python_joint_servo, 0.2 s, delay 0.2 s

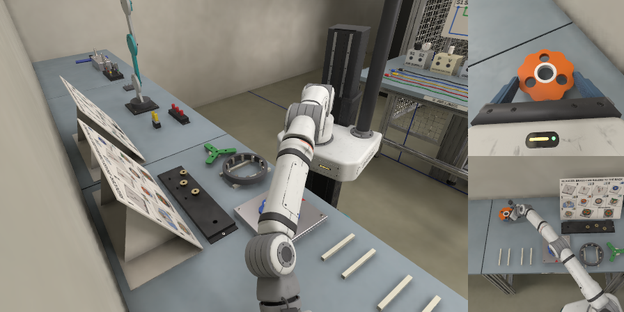R joints -21 70 36 42 36 122, 870 400 47, 47 60 -65, 79 -61 0, 104. Torso joints 455. Camera 1033 436 619, -61 -55 -56, -65 76 -4
arm.servo_j([-0.362, 1.228, 0.635, 0.728, 0.628, 2.136])
arm.gripper.move(0.104)
torso.move(0.455)

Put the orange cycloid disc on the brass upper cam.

arm.servo_j([-0.348, 0.998, 0.908, 0.774, 0.605, 2.076])
arm.gripper.move(0.091)
